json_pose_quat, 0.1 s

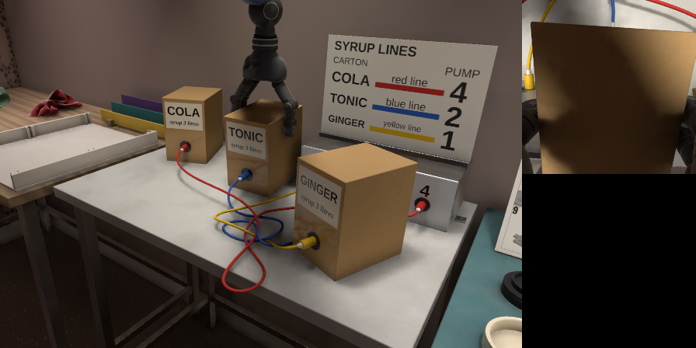R 854 163 1012, 2 1 -100, -41 91 0, 119, tips 0 -71 177, 15 71 178, -15 71 178. Base. Camera 312 -643 1295, 51 76 -40, 84 -55 2
{"arm": {"position": [0.854, 0.163, 1.012], "rotation": [0.009, -0.210, 0.978, 0.002], "gripper": 0.119, "thumb": [0.000, -0.071, 0.177], "index": [0.015, 0.071, 0.178], "middle": [-0.015, 0.071, 0.178]}, "base": [0.000, 0.000, 0.000]}

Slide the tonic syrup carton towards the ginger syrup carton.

{"arm": {"position": [0.821, 0.144, 1.011], "rotation": [-0.001, -0.200, 0.980, -0.001], "gripper": 0.105, "thumb": [0.000, -0.049, 0.178], "index": [0.015, 0.052, 0.179], "middle": [-0.015, 0.053, 0.180]}}
